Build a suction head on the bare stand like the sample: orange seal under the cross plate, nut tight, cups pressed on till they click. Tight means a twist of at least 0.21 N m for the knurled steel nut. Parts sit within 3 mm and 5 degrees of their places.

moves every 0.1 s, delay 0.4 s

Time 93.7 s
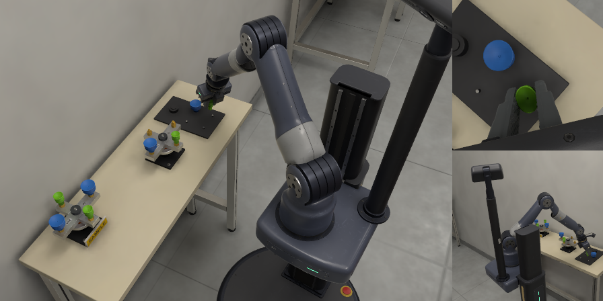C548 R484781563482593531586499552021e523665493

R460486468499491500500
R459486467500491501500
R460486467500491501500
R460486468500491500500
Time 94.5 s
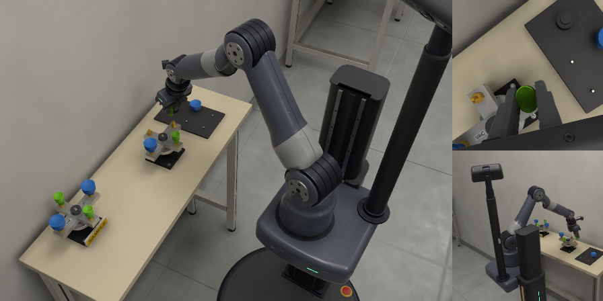C548 R449766537475593525569499573021e512659476

R493511493500497501500
R499508498
hold
hold
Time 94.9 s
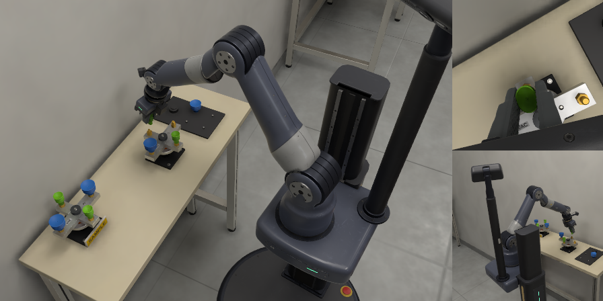C548 R436767527473594522561499579021e506661473

R501499499
R501500499501500500500
R501502500502500499500
R501505500502500499500
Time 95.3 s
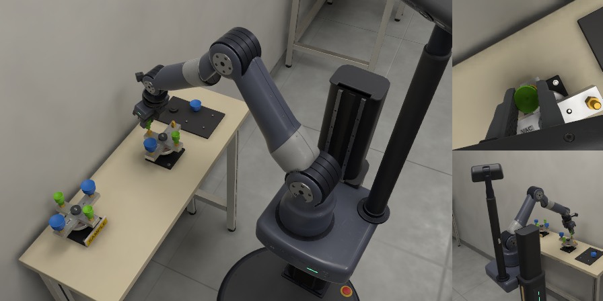C548 R436769527472594522560500580025e505662474

R501506500
R501506500
R501507500
R501510499
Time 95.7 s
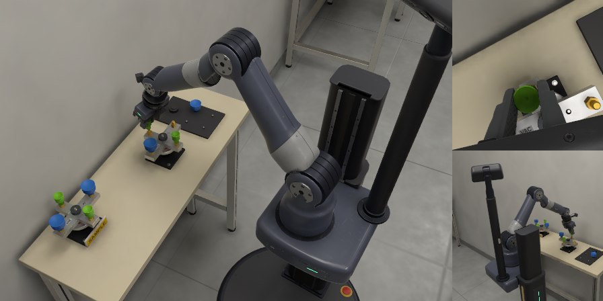C548 R436770527473593523560497580026e505663474

R501511499
R501510500
R501511499
R501510499
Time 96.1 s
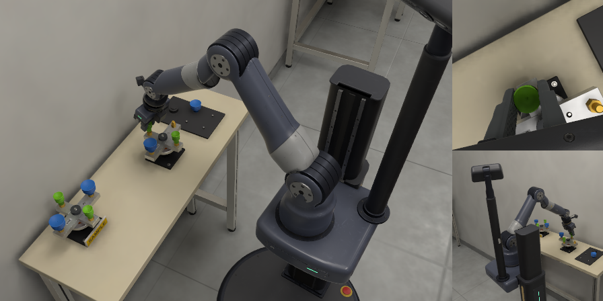C548 R436774527473593524560497580026e503664475

R501504499
R501498499
R501496499
hold
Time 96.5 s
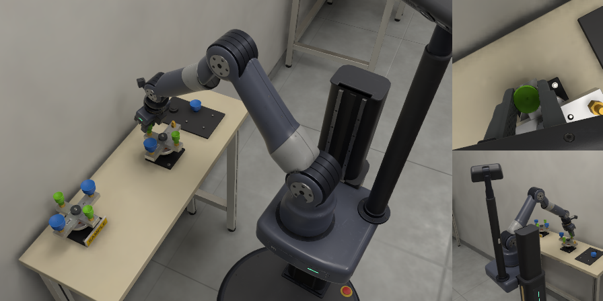C548 R436775527472593524560497580026e503664475

hold
R501496499501500500514
hold
hold
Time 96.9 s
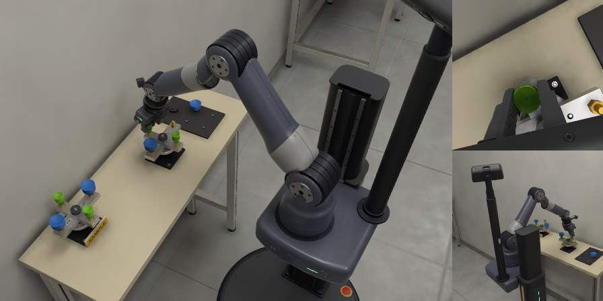C548 R436775527473593523560497580026e503664475

hold
R501497499
R501490499
R501480500500501500517
R502469502499502500500
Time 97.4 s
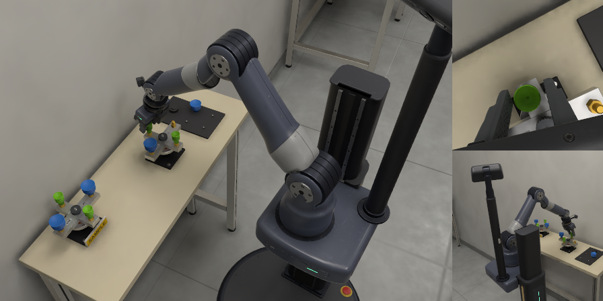C548 R436774527473593524560497580040e504664474

R507468508500503500500
R514478515500504500500
R521494523499506500500
R526508530500507500500
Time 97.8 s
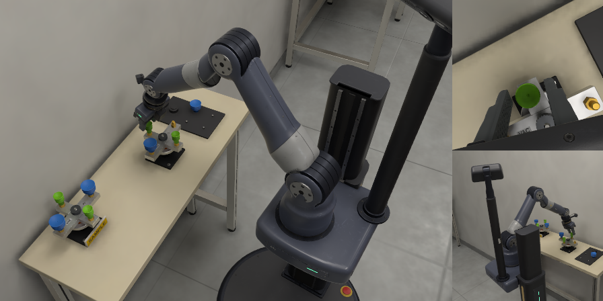C548 R437768527473593524561497579050e507661472

R529518534500508501500
R529522534500508501500
R530523534500508500500
R530523535500509500500
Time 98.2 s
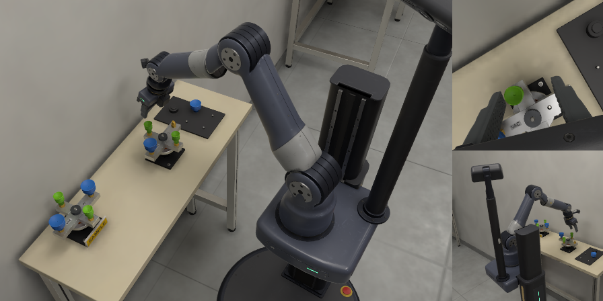C548 R444761536475593525567498574057e511659475

R530522535500509500500
R530522534500508500500
R529522533500508501500
R526521530501508501500
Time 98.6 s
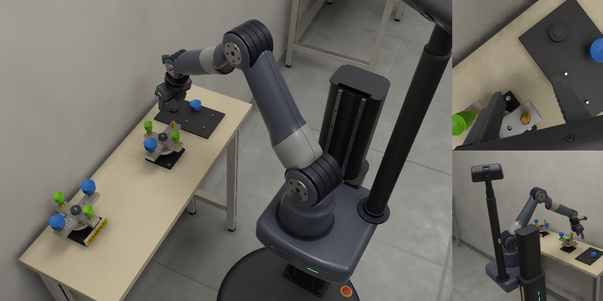C548 R456771551478593528575498566057e513664486

R521518523501506500500
R514513515500504500500
R507507507500502500500
R502502502
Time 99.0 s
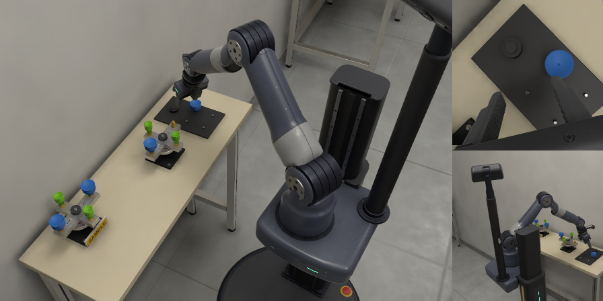C548 R469781566480593530583500556057e516671496

hold
hold
hold
hold
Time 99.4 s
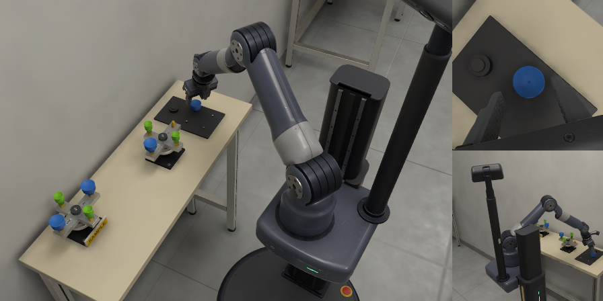C548 R474786572482593531586500551057e517675499

hold
R500499498
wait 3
R499505501500501500500
R499512502
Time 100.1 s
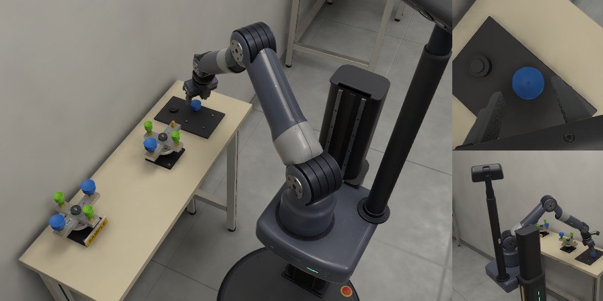C548 R474786572482593531586499551057e517675499

R498517503
R498518504
R498515504501501500500
R498510503
R499505500
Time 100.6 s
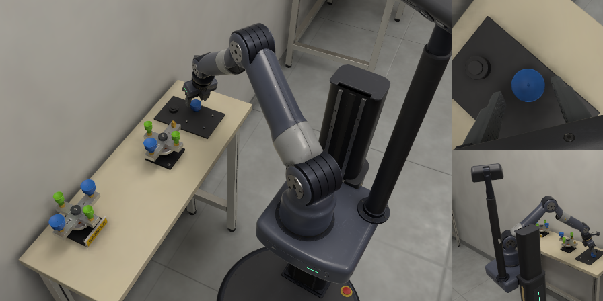C548 R474789573482593531586499551057e516678501

hold
hold
R500499499500499500472
hold
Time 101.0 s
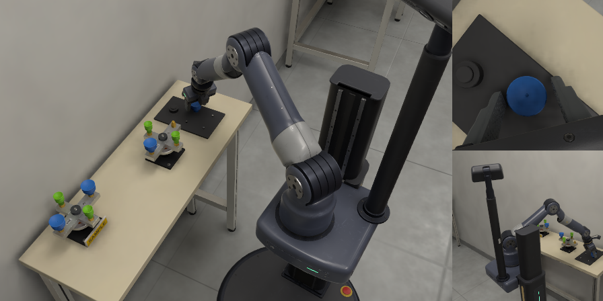C548 R473795575483593532587499550057e514682504

hold
hold
hold
hold
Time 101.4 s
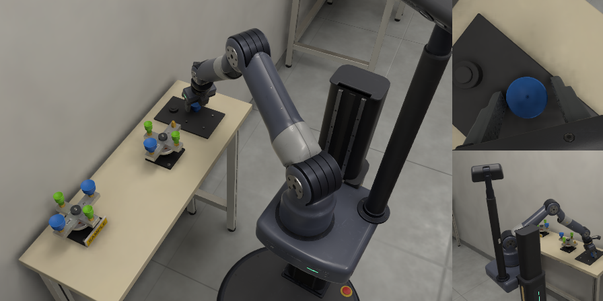C548 R473796575482593531586499551048e514682504

hold
R500499499
hold
R500499499500501500496
